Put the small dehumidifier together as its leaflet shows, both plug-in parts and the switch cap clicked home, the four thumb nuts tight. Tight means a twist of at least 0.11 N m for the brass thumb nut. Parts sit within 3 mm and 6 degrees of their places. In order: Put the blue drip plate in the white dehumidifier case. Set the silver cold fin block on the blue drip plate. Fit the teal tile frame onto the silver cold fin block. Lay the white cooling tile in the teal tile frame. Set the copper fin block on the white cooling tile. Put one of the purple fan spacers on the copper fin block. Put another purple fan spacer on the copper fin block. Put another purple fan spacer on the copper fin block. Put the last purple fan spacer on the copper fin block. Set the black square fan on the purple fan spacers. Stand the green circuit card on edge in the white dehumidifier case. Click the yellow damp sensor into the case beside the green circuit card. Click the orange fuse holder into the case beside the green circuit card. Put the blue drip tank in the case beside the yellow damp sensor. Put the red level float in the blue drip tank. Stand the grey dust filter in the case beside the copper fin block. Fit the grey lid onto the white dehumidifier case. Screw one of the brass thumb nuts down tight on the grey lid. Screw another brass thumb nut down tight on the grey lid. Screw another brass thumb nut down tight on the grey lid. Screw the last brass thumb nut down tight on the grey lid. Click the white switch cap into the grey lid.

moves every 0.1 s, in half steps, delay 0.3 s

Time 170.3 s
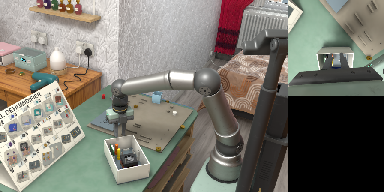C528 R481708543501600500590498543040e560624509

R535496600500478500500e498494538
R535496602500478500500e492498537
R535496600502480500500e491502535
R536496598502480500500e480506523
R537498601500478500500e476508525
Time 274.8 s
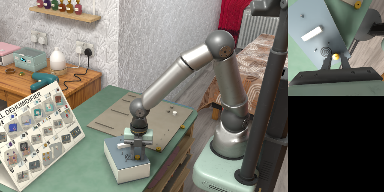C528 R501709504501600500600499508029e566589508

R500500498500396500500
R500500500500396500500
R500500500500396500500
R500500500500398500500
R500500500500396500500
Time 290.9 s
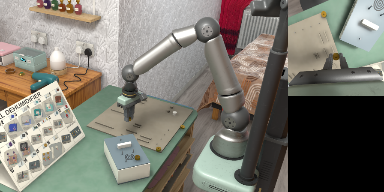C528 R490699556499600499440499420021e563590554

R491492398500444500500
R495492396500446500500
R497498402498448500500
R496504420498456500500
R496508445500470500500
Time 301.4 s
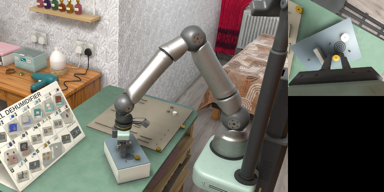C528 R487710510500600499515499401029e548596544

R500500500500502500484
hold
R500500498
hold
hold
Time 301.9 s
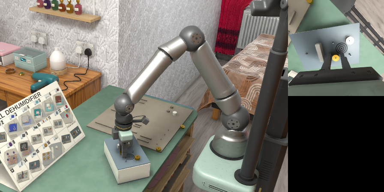C528 R487710510500600499531499405022e548596546

hold
R500498498498546500500
R500498498498592500500
R500498498500606500500
R500498500500608500500
R500498500500608500500
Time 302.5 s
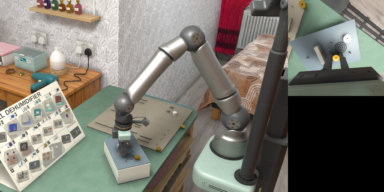C528 R487710509500600498506498400022e548596545

R500498502500608500500
R502498502500608500500
R501498504500608500500
R503498505500608498500
R503498505500608498500
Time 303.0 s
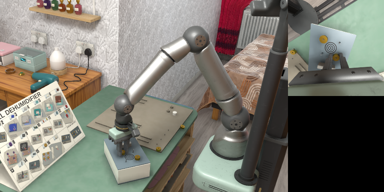C528 R486710508498600499417498444022e550594536

R505498505500608498500
R505498505500608498500
R505498505502608498500
R506500503502608498500
R508500503500608498500
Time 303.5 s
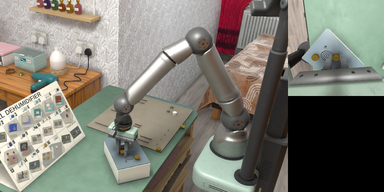C528 R485710508498600500410498543022e552593529

R508498503498608498500
R506498501499608496500e507500469
R504498501500608498500
R502498500502608500500
R502498500500608500500
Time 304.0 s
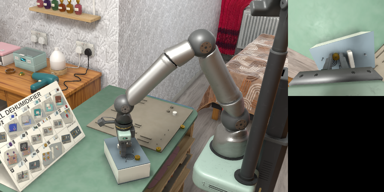C528 R485710509499600501491499600021e553592522

R502498500500608498500
R502498502500608498500
R502498502500608500500
R504498503500608500500
R504498503500608500500
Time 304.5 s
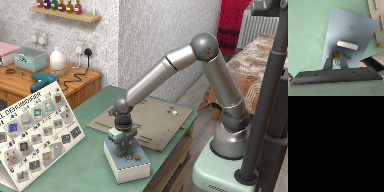C528 R485710510501600501582498558021e555593514

R504498503500608500500
R504498503500608498500
R504498503500608498500
R506498503500608498500e508510461
R506498503500608498500
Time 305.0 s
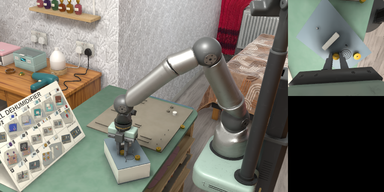C528 R486710510501600499591499459021e556594506

R506500501500608498500
R506500501500600498500e509518455
R508498501500562498500
hold
R506498501500502498500
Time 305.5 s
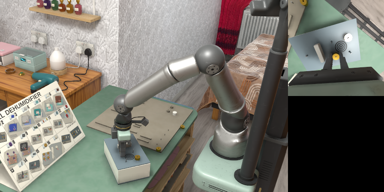C528 R486710509499600498511498401021e557598496

R504498501500500498500
hold
hold
R506498501500498498514
R506498501500498498508
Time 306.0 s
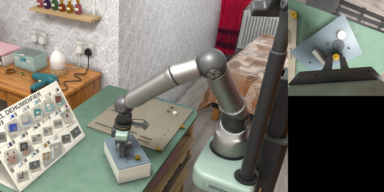C528 R486710509499600498492498400021e558599492

hold
hold
R500502500500476500500
R498502500500434500500
R498500502500404500500
R500500500500396500500
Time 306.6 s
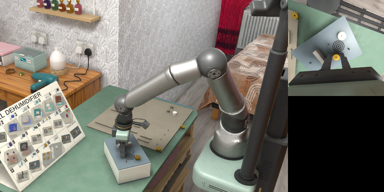C528 R487709509499600498493498400029e558599492

R502500500500396500500
R500500500500398500500
R500500500500398500500
R500500500500396500500
R500500500500396500500
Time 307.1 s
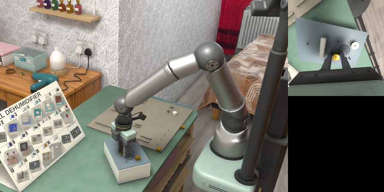C528 R487710510501600499569498428029e557596501

R500500500500396500500
R500500500500396500500
R500498500500398500500e495496519
R500500500500398500500
R500500498500396500500
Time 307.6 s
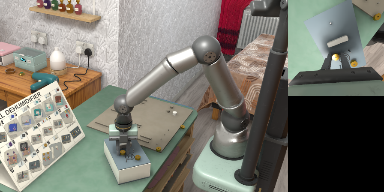C528 R486710510501600500598499520029e555594510

R500500502500396500500
R500500500500396500500
R500500500500398500500
R500500500500398500500
R500500500500396500500
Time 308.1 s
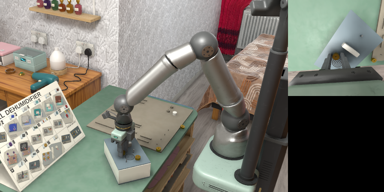C528 R485710509500600501536499593029e554593516

R500500500500396500500
R500500500500396500500
R502500500502396500500
R502500500502396500500
R500500500500398500500
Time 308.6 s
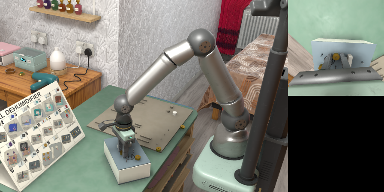C528 R485710509499600501441498581029e553592524

R500500500500398500500e495502519
R500498500500396500500
R500500498500396500500
R500502500500396500500
R500500500500396500500
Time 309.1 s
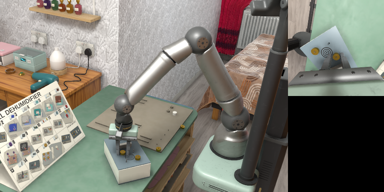C528 R486710508498600500400498495029e552593530

R500500500500396500500
R498500500500398500500
R500500500500396500500
R500500500500396500500e494508527
R502502500500398500500e488516541
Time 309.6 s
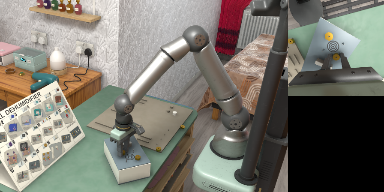C528 R487710509499600499451498413029e550594538

R500502500500422500500e484520550
R500500502500462500500
hold
hold
R498500502500502500484
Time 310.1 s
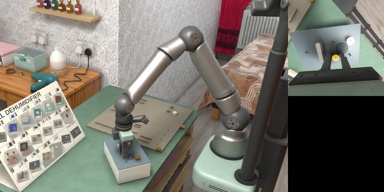C528 R487710510500600499540499408029e547598549

hold
hold
hold
hold
hold
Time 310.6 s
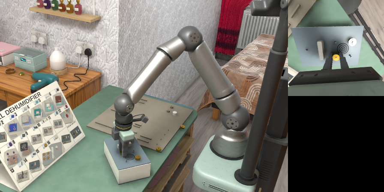C528 R487710510500600499544499410022e547598550

R500500498500544500500e499502506
R500500500498588500500
R500500500498604500500
R500500500500604500500e513484455
R500500500500604500500
R502500502500604500500
R502498502500604500500
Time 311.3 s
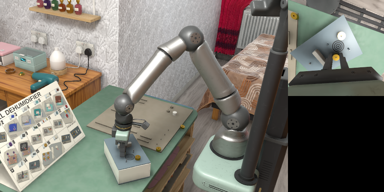C528 R487710509499600498482498402022e547597548

R502498502500604498500
R502498502500604498500
R502500502502604498500
R502500502502604500500
R502500502500604500500
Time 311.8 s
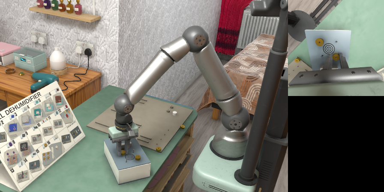C528 R486710508498600499407498463022e550594538

R502500502500602498500
R504500503500602498500
R504500503500604500500
R504500503500604498500
R500500500500604498500
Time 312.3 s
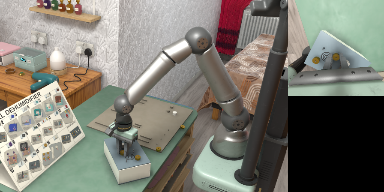C528 R485710508498600501418498557022e551593530

R500500500500604500500
R500500500500602500500
R500500500500604500500
R500500502500604500500
R500498502500602500500
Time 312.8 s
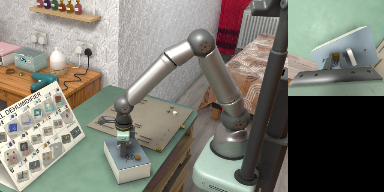C528 R485710509500600501505499600021e553593523

R500498502500604500500
R502498502500604500500e507502467
R502498502500604500500
R502498502500604500500
R502498502500604500500
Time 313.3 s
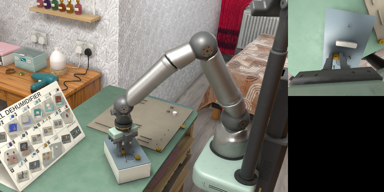C528 R486710509501600500587499550021e554593517

R502498502500604498500
R502498502500604498500
R502498502500602500500
R502498502500602500500
R502498502500604498500
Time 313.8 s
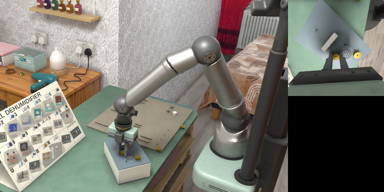C528 R486710510501600499589498454021e555594508

R502498502500604498500
R504498503502596498500e508518449
R502498500502560498500
hold
R502498500500502500500
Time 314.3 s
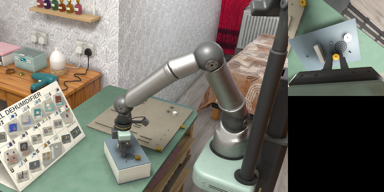C528 R486710509500600498510498401021e557596500

hold
hold
R502498500500500500514
R502498500500500500508
hold
hold
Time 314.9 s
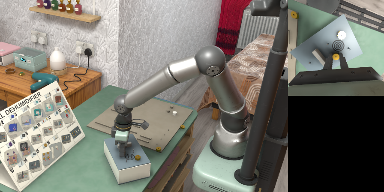C528 R486710509499600498492498400021e557598495

hold
hold
R500500500500476500500
R502500500500432500500
R502500500500404500500
R500502500500398500500
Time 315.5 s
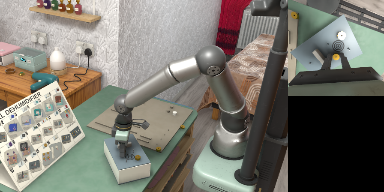C528 R487710509499600498495498400029e558598495

R500500500500396500500
R500498500500396500500
R500498500500396500500
R500500500500396500500e495496521
R500500500500398500500
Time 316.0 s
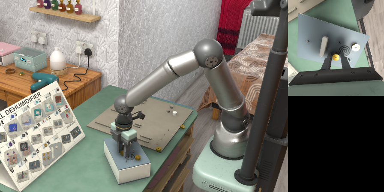C528 R487710510501600499576499435029e556595503

R500500500500398500500
R500500502500396500500
R500500500500396500500
R500500500500396500500
R498500500500396500500
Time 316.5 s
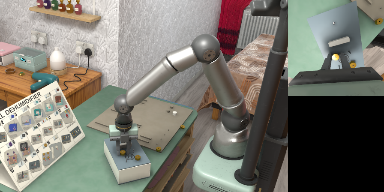C528 R486710510501600500596499529029e555593511

R500500500500398500500
R500500500500398500500
R500500500500396500500
R500500500502396500500
R500500500502396500500
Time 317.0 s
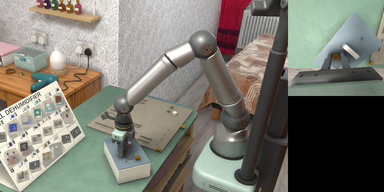C528 R485710509500600501528499596029e554592518

R500500500500396500500
R500500500500396500500
R502500500500398500500
R500500498500398498500
R500500500500396500500
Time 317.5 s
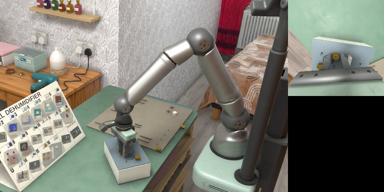C528 R485710509498600501434498575029e552592526

R500500500500396500500e497502520
R502500500500398500500
R500500498500396500500
R500500500500396500500
R498500500500396500500
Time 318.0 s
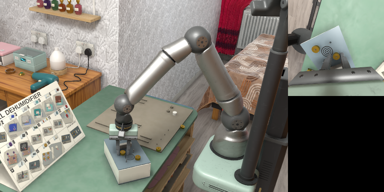C528 R486710508498600500401498485029e551593532

R500500500500396500500
R502500500500398500500
R500500500500398500500
R500500502500396500500
R500502500500396500500
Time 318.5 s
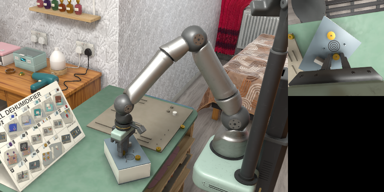C528 R487710509499600499460499409029e549595540

R500500500500420500500e488516541
R500500500500464500500
R500500502500492500500
hold
R500500500
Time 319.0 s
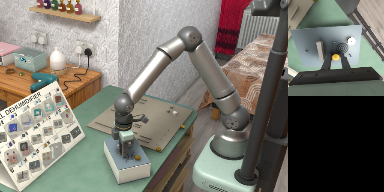C528 R487710510500600499543499409029e546598550

R500500500498500500484
hold
hold
hold
hold
hold
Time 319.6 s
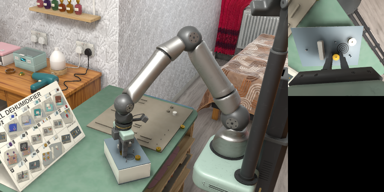C528 R487710510500600498544498410022e546599552

R500500500500544500500
R500500500500588500500
R500500500500602500500
R500500500500602500500
R500500500500602500500
R500500500500602498500
R500500502500602498500
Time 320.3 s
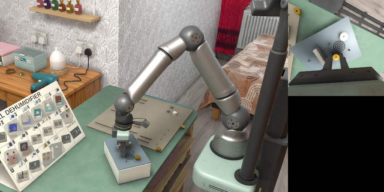C528 R487710509499600498492498400022e548596546

R500500502502602500500
R500500502502602500500
R500500502500602500500
R499500504500602500500
R501500504500602498500
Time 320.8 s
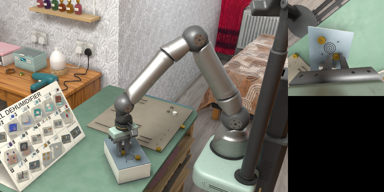C528 R487710508498600499413498452022e550594538

R501500504500604498500
R501500504502602498500
R502500502502602500500
R500500502500602500500
R500500500500602500500
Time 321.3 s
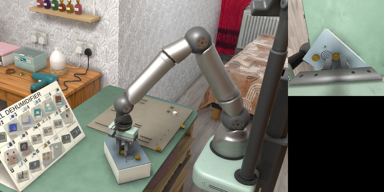C528 R486710508498600500411498546022e551593531

R500500500500602500500
R500500500500602500500
R500500502500602500500
R500500502500602500490
R500500502500602500500
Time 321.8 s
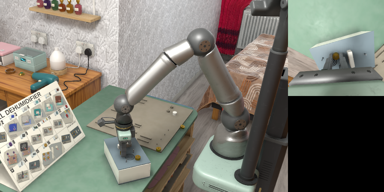C528 R485710509500600501490499599021e553592524

R500500502500602500500
R500500502500602500500e507504469
R502500502500602500500
R502500502500602500500
R502500502500602500500
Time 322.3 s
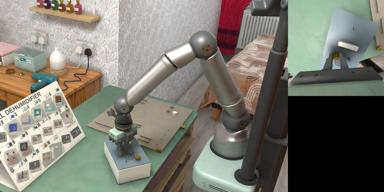C528 R485710509501600501577499563021e554593517

R502500502500602498500
R502500502500604498500
R504500503500604500500
R504500503500604500500
R502500500500596498490
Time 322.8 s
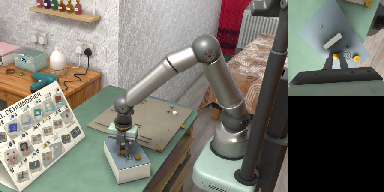C528 R486710510501600499596499471021e555594509

R500500500500560498500
hold
R500500500500504500500
hold
hold
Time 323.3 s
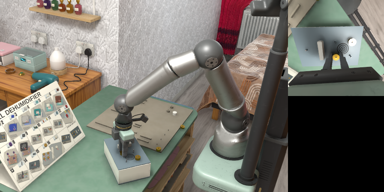C528 R487710510501600498542498409022e557595502

R500500500500528500500
R500500500500552500500
R500500500502538500500
hold
hold
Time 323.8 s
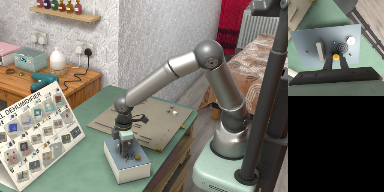C528 R487710510500600498532498405021e557596502

hold
hold
R500500500500502500515
R500500500500502500508
R500500500500500500500
hold
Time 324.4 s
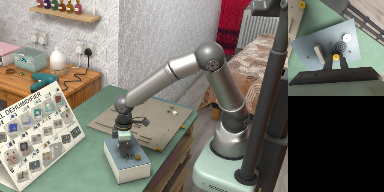C528 R487710509500600499516499401021e557596500

hold
hold
R500482500500496500500
R502466502500488500500
R505464505500464500500
R509470509500440500509
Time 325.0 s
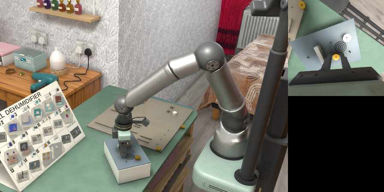C528 R487709509500600499516499401029e557596500

R518478517500428500500
R527486524500424500500
R528494527500422500500
R528500527500422498500
R529502525500422498500
